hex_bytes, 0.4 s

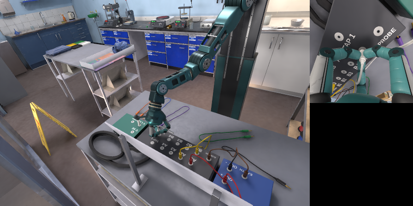R -54 613 547, 5 100 -3, 55 0 84, 7, tips 0 -10 136, 12 7 138, -10 6 137. Base. Camera 1503, -7 60 79, 99 12 0

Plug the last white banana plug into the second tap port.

8007FF7EB800800800FFF800800800800800800800800800800800800
